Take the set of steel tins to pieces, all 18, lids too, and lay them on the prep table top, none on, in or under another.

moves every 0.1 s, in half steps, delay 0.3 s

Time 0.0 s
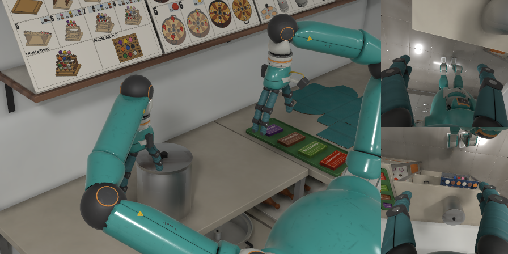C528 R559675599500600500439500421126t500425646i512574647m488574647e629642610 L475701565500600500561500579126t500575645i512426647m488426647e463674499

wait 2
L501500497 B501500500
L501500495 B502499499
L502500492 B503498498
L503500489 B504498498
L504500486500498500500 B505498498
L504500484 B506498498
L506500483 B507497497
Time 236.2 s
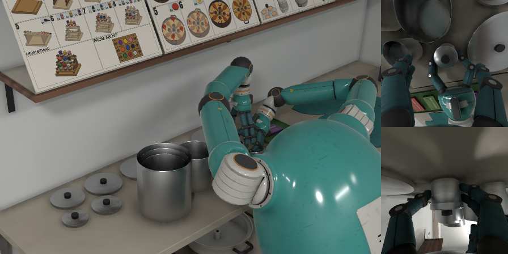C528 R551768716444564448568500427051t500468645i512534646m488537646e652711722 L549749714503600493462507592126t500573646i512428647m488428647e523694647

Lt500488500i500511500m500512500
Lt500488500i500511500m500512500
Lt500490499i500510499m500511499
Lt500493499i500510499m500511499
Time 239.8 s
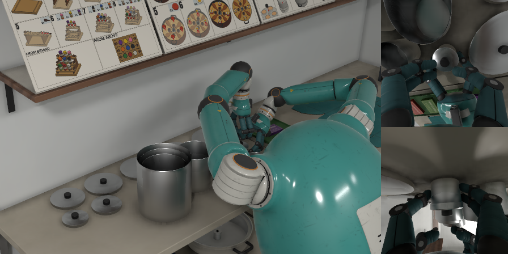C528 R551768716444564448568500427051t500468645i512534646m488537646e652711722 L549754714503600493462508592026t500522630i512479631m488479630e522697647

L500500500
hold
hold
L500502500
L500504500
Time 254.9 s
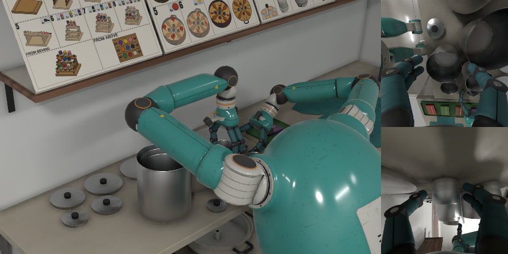C528 R555765720443564448568500427073t500455645i512544647m488546646e655708721 L535735665504600493442508581083t500554646i512454647m488454647e477685622

R531488509497476499500 L521500576500512500500t500491500i500512500m500512500
R526492505496472498500 L522500577500512500500t500491500i500512500m500512500
R524492502494468497500 L522502577503510501500t500489500i500513500m500512500
R525494499495468499500 L523500575503510501500t500488500i500511500m500511500
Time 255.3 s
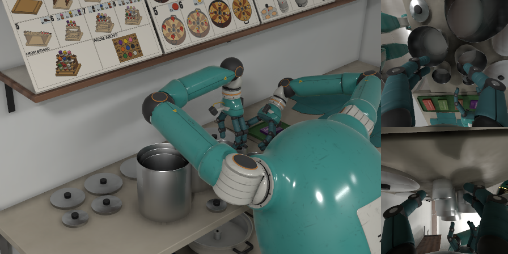C528 R563762724447563443573499431074t500454645i512545647m488546646e656706720 L540735681503600493449507586060t500544646i512467647m488467647e489685632

R526494496495468499500 L524502576503512501500t500488500i500506500m500506500
R526494496496468498500 L525504578503512501500t500487500i500504500m500505500
R526496496496468498500 L521516571503510501500m500501500
R526494496495468499500 L515540554t500493498i500507498m500507498
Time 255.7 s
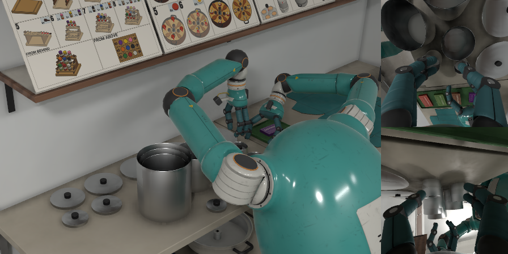C528 R569760724463562431586496450074t500454645i512545647m488546646e651710722 L545735698503600493456508590034t500532646i512481647m488480647e505686641

R525494495495468499500 L509558539503502501500t500497500i500501500m500501500
R523496496496470498500 L505564525t500494498i500504498m500505498
R520496498496476498500 L502556515t500487496i500508497m500509497
R514498496496482498500 L501544509t500498500i500498500m500498500
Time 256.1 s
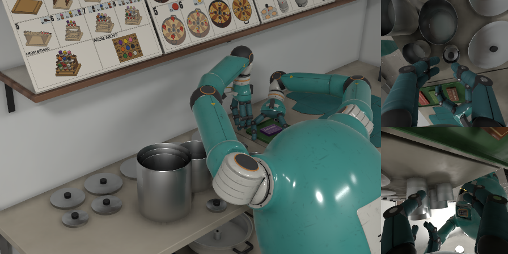C528 R576759723481559422596493472074t500454645i512545647m488546646e645713724 L549741711502600493462507592018t500520645i512485646m488485646e521691646

R508498498497488499500 L500528504500500500500
Li500494502
hold
hold
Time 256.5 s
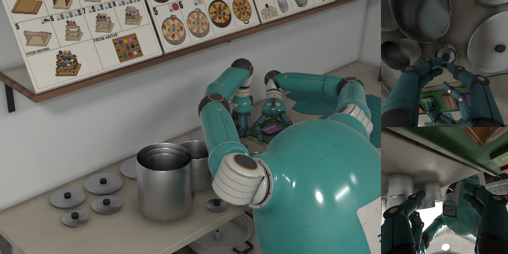C528 R580758722496557418599491489074t500454645i512545647m488546646e641714725 L549752714502600494462507592007t500513643i512488645m488489645e523696647

R500500500
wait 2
L497506499
L496512498
L497518499
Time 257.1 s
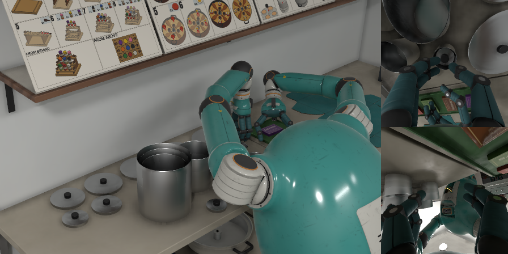C528 R580758722497557418599492490074t500454645i512545647m488546646e641714725 L549753714502600494462507592016t500517645i512484646m488484646e524696647

L500520500
L500518500
L500514500
hold
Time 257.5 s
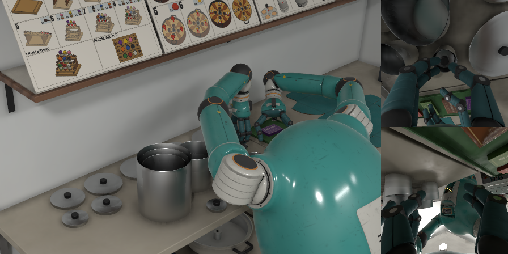C528 R580758722496557418599491490074t500454645i512545647m488546646e641714725 L549757714502600493462507592016t500517645i512484646m488484646e523698647

hold
hold
hold
hold
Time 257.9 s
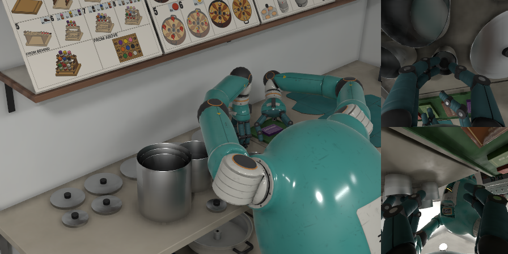C528 R580758722496557418599491490074t500454645i512545647m488546646e641714725 L549758714502600494462507592016t500517645i512484646m488484646e522699647

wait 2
L500502500
L500506500
L500508500
L500506500
L500506500
L500506500
L500504500
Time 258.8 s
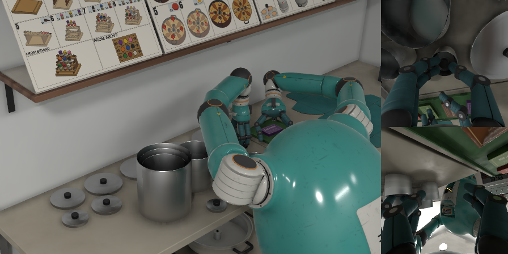C528 R580758722496557418599491490074t500454645i512545647m488546646e641714725 L549759714502600494462507592016t500517645i512484646m488484646e522700647

L500504500
L500506500t500501501
L500506500t500502501
L500500500
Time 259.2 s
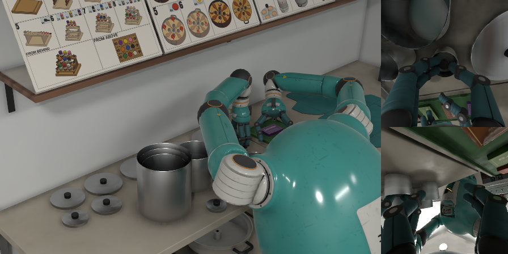C528 R580758722496557418599491490074t500454645i512545647m488546646e641714725 L549760714502600494462507592016t500517645i512484646m488484646e522700647

Lt500503501i500498501m500499501
Lt500503501
Lt500503501
hold
Lt500504501i500498501
hold
Lt500501501i500500501m500501501
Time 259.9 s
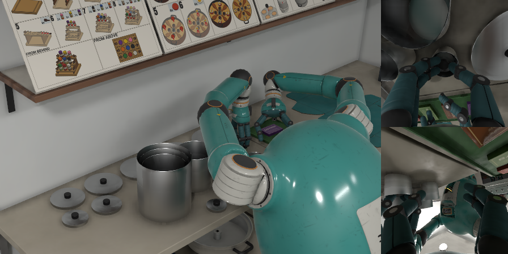C528 R580758722496557418599492490074t500454645i512545647m488546646e641714725 L549760714502600494462507592015t500517645i512485647m488484646e522700647

Lt500496500i500505500m500504500
Lt500495500m500505500
Lt500494500i500506500m500506500
L500502500t500494497i500505498m500505498
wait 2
Lt500495498
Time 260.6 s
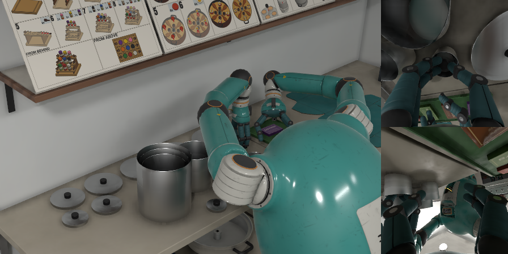C528 R580758722496557418599492490074t500454645i512545647m488546646e641714725 L549760714502600494462507592010t500514646i512488647m488487647e522700647

hold
hold
L500504500
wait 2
L500500500
L500498500
L500496500
L500494500
L500492500m500504499
L500490500t500496499i500503499m500505499
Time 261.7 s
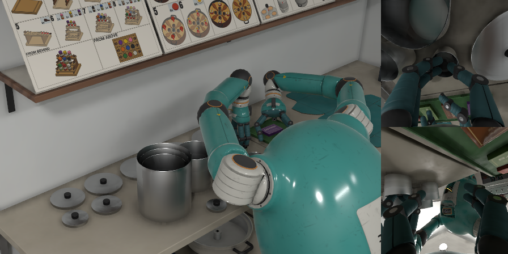C528 R580758722496557418599491490074t500454645i512545647m488546646e641714725 L549760714502600494462507592008t500513645i512489646m488488646e522700647

L500490500t500496499i500504499
L500490500t500496499i500504499m500504499
L500488500t500495499i500504499m500503499
L500502500t500500502i500502501m500502501
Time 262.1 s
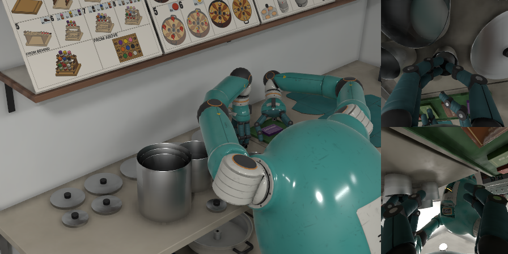C528 R580758722496557418599491490074t500454645i512545647m488546646e641714725 L549758714502600494462507592001t500510644i512491645m488491645e522699647

L500508500t500500503i500501502
Lt500500502i500501502m500501502
Lt500495498i500503499m500503499
Lt500484491i500512494m500512494
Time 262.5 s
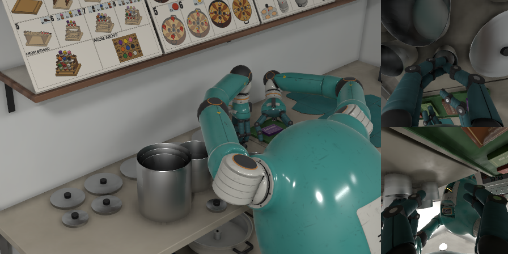C528 R580758722496557418599492490074t500454645i512545647m488546646e641714725 L549758714502600493462507592000t500506644i512494645m488494645e522699647

Lt500483490i500513493m500513493
Lt500492496i500506497m500505497
Lt500506500i500494500m500494500
Lt500513503i500489502m500489502
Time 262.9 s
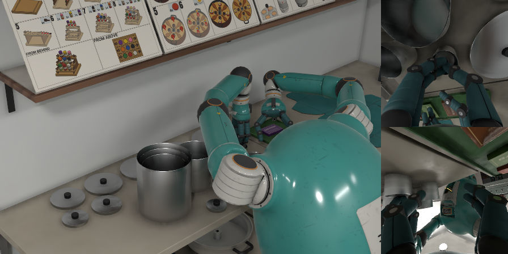C528 R580758722496557418599491490074t500454645i512545647m488546646e641714725 L549758714502600494462507592000t500503643i512497645m488497645e522699647

Lt500512502i500489501m500490502
hold
hold
hold
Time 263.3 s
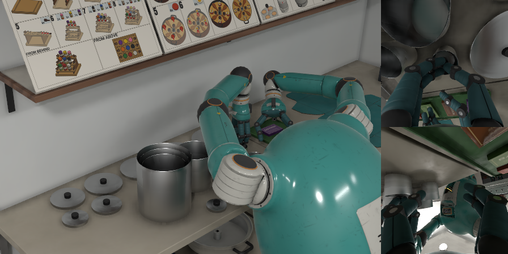C528 R580758722496557418599491490074t500454645i512545647m488546646e641714725 L549758714502600494462507592006t500512645i512489646m488489646e522699647

Lm500499500
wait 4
L499502498
L499506498
L497508499
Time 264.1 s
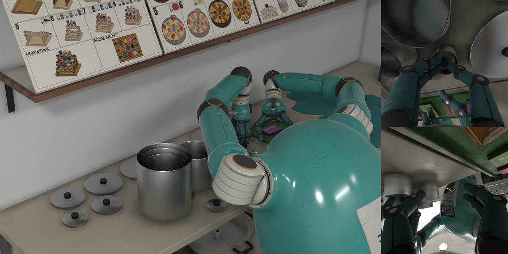C528 R580758722496557418599491490074t500454645i512545647m488546646e641714725 L549758714502600494462507592013t500515645i512485646m488486647e522699647

L500506500
L500506500
L500508500
L500506500
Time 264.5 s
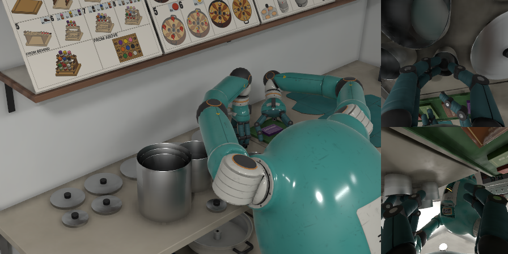C528 R580758722496557418599491490074t500454645i512545647m488546646e641714725 L549759714502600494462507592013t500515645i512485646m488486647e522700647

L500506500
hold
L500506500
Li500500501
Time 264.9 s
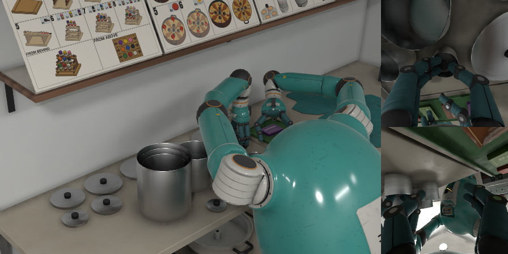C528 R580758722496557418599491490074t500454645i512545647m488546646e641714725 L549760714502600494462507592013t500515645i512485646m488486647e522700647

L500506500
L500508500
L500510500i500499501
L500510500
L500510500i500498501
L500500500
Li500497501
Lt500500501
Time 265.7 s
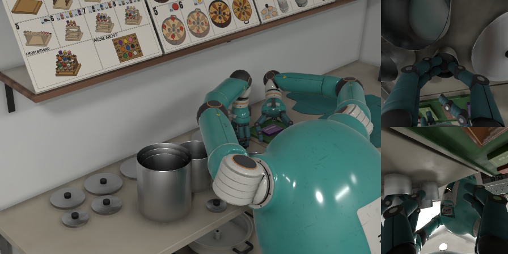C528 R580758722496557418599492490074t500454645i512545647m488546646e641714725 L549761714502600494462507592012t500515645i512487646m488486646e522701647

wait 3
L500504500i500497501
L500510500
L502512499
L502514499t500501500
hold
L500514500t500501499
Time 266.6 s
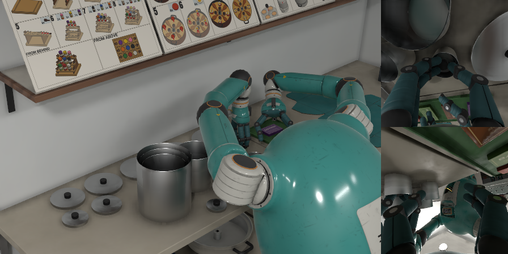C528 R580758722496557418599492490074t500454645i512545647m488546646e641714725 L549761714502600494462507592012t500515646i512486646m488485646e522700647

Li500496501m500500501
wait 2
Li500498501m500501501
Lt500489496i500507498m500508497
Lt500480490i500515494m500516493
L500512500t500475487i500519492m500520491
Lt500477488i500517492m500518492
L500512500t500481491i500513494m500515494
Lt500486494i500510496m500512496
Lt500490496i500507497m500509497
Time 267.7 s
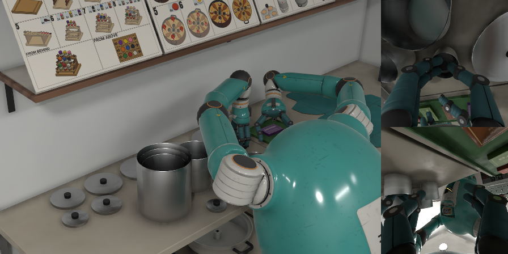C528 R580758722496557418599492490074t500454645i512545647m488546646e641714725 L549761714502600493462507592008t500513644i512489645m488487645e522701647

Lt500494498i500503499m500505499
L500514500t500498500i500501500m500502500
hold
L500512500i500501500
Lt500496499
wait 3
L500510500
L500508500
L500506500
L500504500
L500502500
L500500500
L500498500
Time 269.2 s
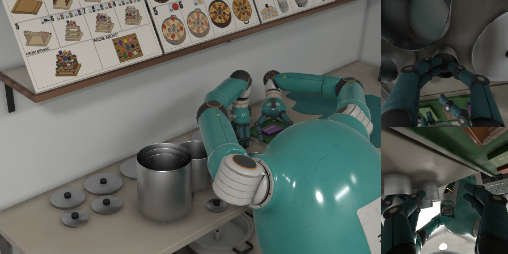C528 R580758722496557418599491490074t500454645i512545647m488546646e641714725 L549761714502600494462507592011t500515645i512487646m488486646e522701647

L500496500
L500494500m500504499
L500492500i500503500m500504499
L500492500t500497499i500503499m500504499
L500492500t500497499
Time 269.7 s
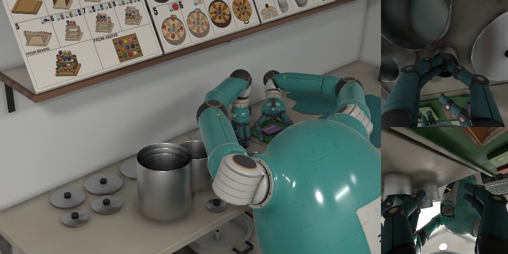C528 R580758722496557418599492490074t500454645i512545647m488546646e641714725 L549760714502600494462507592008t500513644i512488646m488487646e522700647

L500492500t500496499i500503499m500503499
L500492500i500503499m500503499
R500500500 L500502500t500500502i500501501m500502501
Lt500500503i500501502m500501502
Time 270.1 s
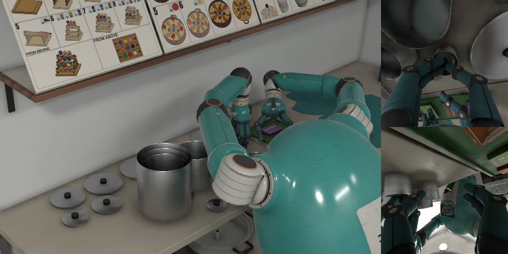C528 R580758722496557418599492490074t500454645i512545647m488546646e641714725 L549758714502600494462507592002t500510643i512491645m488491645e522699647

Lt500500502m500501502
Lt500497501i500503501m500503501
Lt500499500i500501500m500501500
L500496500t500496498i500503498m500503498
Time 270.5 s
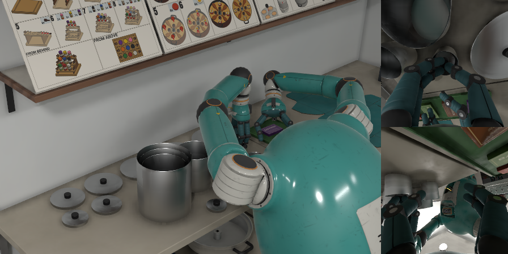C528 R580758722496557418599491490074t500454645i512545647m488546646e641714725 L549758714502600494462507592000t500509645i512492647m488493647e522699647

L500484500t500492497i500505498m500506498
L500470500t500492497i500505498m500506498
L500460500
L500462500
L500476500i500504499
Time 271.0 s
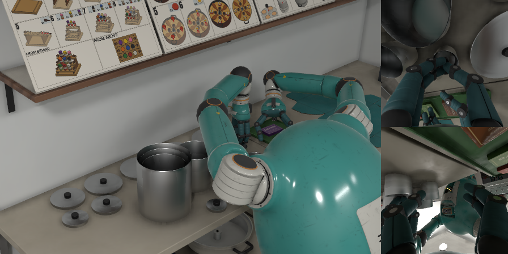C528 R580758722496557418599491490074t500454645i512545647m488546646e641714725 L549756714502600493462507592000t500505644i512495645m488496646e522697647

hold
Lm500505498
Li500504498
Lt500496498i500503499m500503499
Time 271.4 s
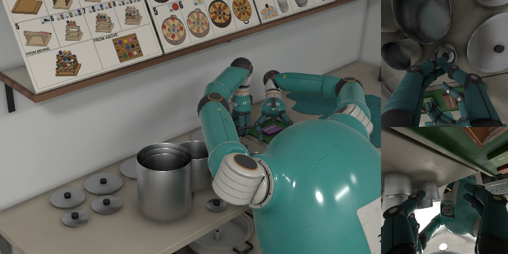C528 R580758722496557418599492490074t500454645i512545647m488546646e641714725 L549749714502600494462507592000t500504645i512496646m488496646e522694647

Lt500508504i500490504m500490504
Lt500531508i500468507m500468507
Lt500555505i500445504m500441503
Lt500561498i500441498m500449500
Lt500540496m500457494
Lt500522494i500476494m500477494
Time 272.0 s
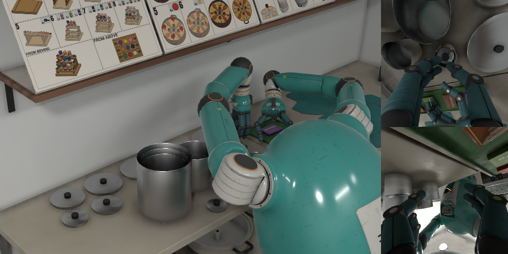C528 R580758722496557418599491490074t500454645i512545647m488546646e641714725 L549750714502600494462507592042t500530652i512470653m488470653e523694647

Lt500510497
Lt500507497m500494498
hold
Lt500495499i500505499m500505499
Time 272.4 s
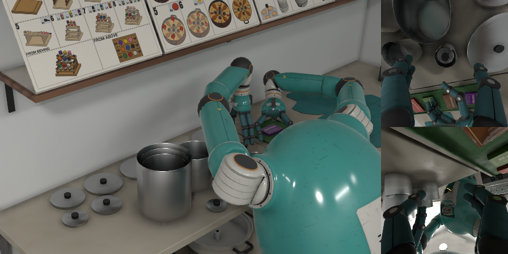C528 R580758722496557418599491490074t500454645i512545647m488546646e641714725 L549750714502600494462507592126t500571647i512428647m488428648e523694647

Lt500488500i500512500m500512500
Lt500488500
Lt500490500i500511500m500511500
Lt500493500i500511500m500511500
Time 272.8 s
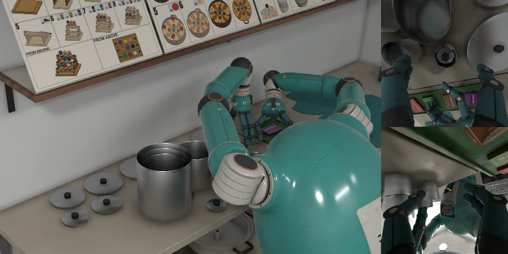C528 R580758722496557418599491490074t500454645i512545647m488546646e641714725 L549750714502600494462507592120t500569646i512432647m488432647e523694647

Lt500494500i500511500m500511500
Lt500495500i500511500m500511500
Lt500494500i500511499m500511499
Lt500493500i500511495m500511495
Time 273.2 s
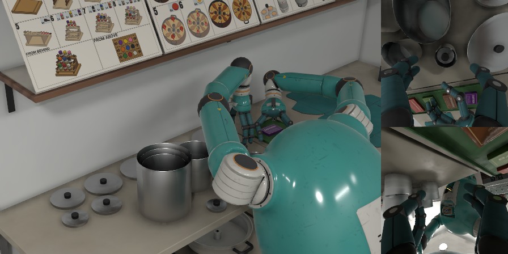C528 R580758722496557418599491490074t500454645i512545647m488546646e641714725 L549750714502600494462507592095t500558646i512446647m488446647e523694647

Lt500492500i500512490m500512490
Lt500491499i500513485m500513485
Lt500491496i500511488m500511488
Lt500491492i500510493m500510493
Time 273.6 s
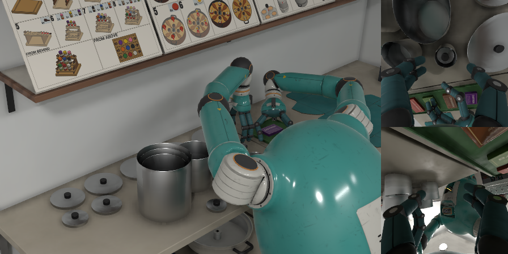C528 R580758722496557418599491490074t500454645i512545647m488546646e641714725 L549750714502600494462507592074t500551646i512460643m488460643e523694647

Lt500491489i500510497m500510497
Lt500488487i500512499m500512499
Lt500490491i500505500m500505500
Lt500492494i500505500m500505500
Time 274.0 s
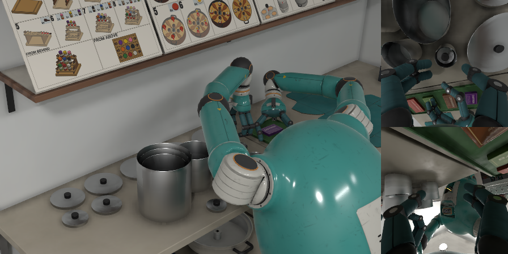C528 R580758722496557418599491490074t500454645i512545647m488546646e641714725 L549750714502600494462507592049t500539639i512473631m488473631e523694647

Lt500494498i500504500m500504500
Lt500495500
Lt500492500
Li500501500
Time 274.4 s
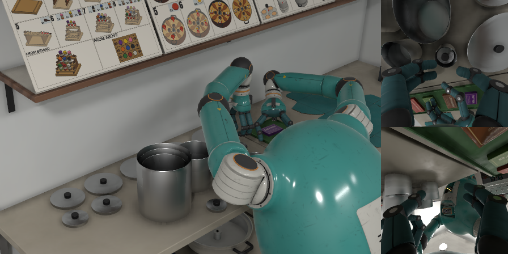C528 R580758722496557418599491490074t500454645i512545647m488546646e641714725 L549750714502600494462507592030t500528629i512481631m488481631e523694647

Lt500495500
Lt500501500
Lt500499499i500502499m500502499
Lt500500499i500500501m500500501
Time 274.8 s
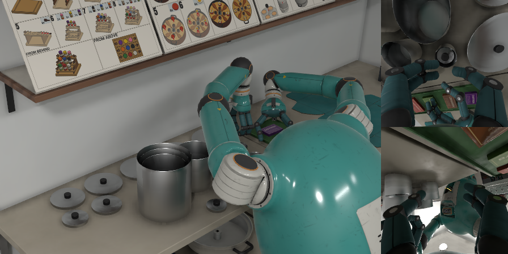C528 R580758722496557418599491490074t500454645i512545647m488546646e641714725 L549750714502600494462507592020t500520629i512483630m488483630e523694647

Lt500496499i500502499m500502499
Lt500497501i500499501m500499501
Lt500498501i500499500m500499500
hold
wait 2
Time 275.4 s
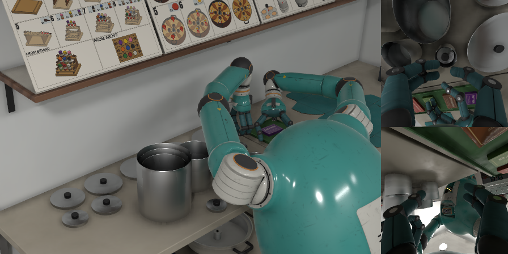C528 R580758722496557418599491490074t500454645i512545647m488546646e641714725 L549750714502600494462507592018t500518630i512483631m488483631e523694647

hold
L500504500
L500512500
L500522500
L500530500
L500532500
L500532500
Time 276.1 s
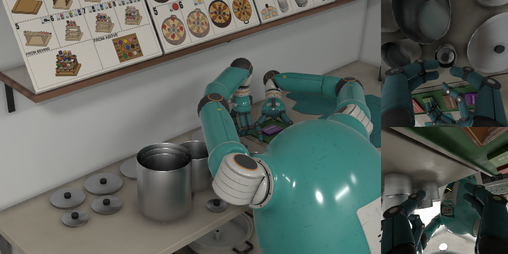C528 R580758722496557418599491490074t500454645i512545647m488546646e641714725 L549751714502600494462507592018t500518630i512483631m488483631e522696647

L500528500
L500520500
L500510500
hold
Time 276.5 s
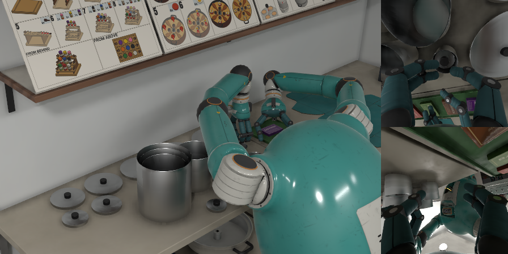C528 R580758722496557418599491490074t500454645i512545647m488546646e641714725 L549758714502600493462507592018t500518630i512483631m488483631e522699647

hold
hold
L500502500
L501504497505500501500
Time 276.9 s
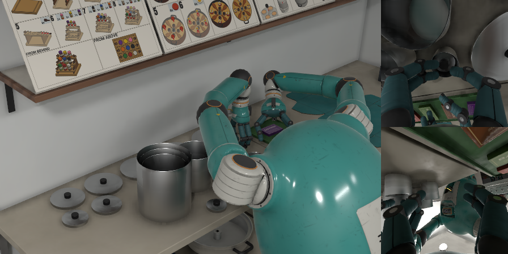C528 R580758722496557418599491490074t500454645i512545647m488546646e641714725 L549760714502600494462507592018t500518630i512483631m488483631e522700647

L501506497508500502500
L499506498
L500508500
L500508500
L499506498
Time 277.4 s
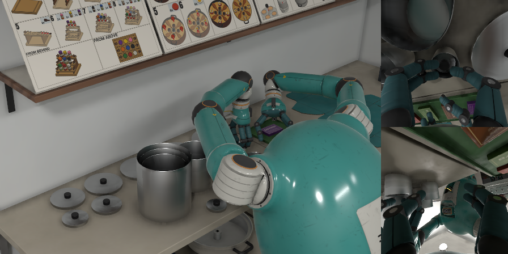C528 R580758722496557418599491490074t500454645i512545647m488546646e641714725 L549761713501600497462503592018t500518630i512483631m488483631e518700647

L499504498
L498504501
L500506500
L500506500
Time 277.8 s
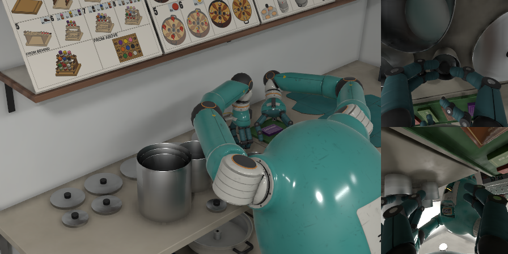C528 R580758722496557418599491490074t500454645i512545647m488546646e641714725 L549763713501600497462503592018t500518630i512483631m488483631e518701647

L500508500
L500510500
L500500500i500500501
hold
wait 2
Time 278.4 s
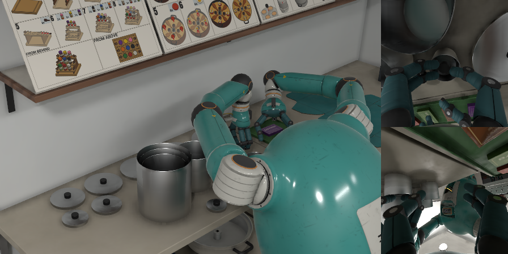C528 R580758722496557418599492490074t500454645i512545647m488546646e641714725 L549763713501600498462503592017t500517629i512483630m488483631e518701647

hold
hold
L500504500
L500508500
L500512500
L502514499t500501501
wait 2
Lt500502502i500499501
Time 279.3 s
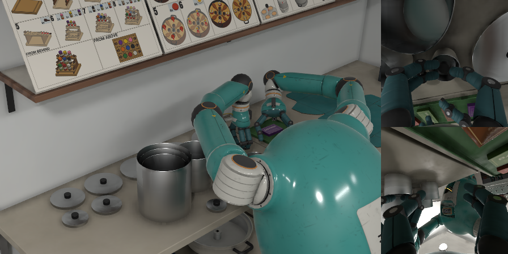C528 R580758722496557418599492490074t500454645i512545647m488546646e641714725 L549763714501600498462502592017t500517628i512484630m488483630e518701647

Lt500502503
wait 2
Lt500496502i500504501m500505501
L499512498t500496501
Lt500496501i500504500m500505500
Lt500501500i500505500m500500499
Li500505500m500500499
hold
